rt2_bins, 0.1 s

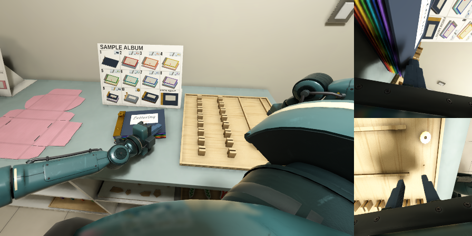R 147 -490 90, 1 0 -100, -87 50 -1, 36. L 462 -218 51, 38 -88 -27, 16 -23 96, 0. Base. Head -36 44. Camera 95 -48 486, 58 -42 -69, -59 -81 0

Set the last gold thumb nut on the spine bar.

0 113 117 125 129 128 138 170 128 128 128 128 128 128 255 128 128 128 128 128
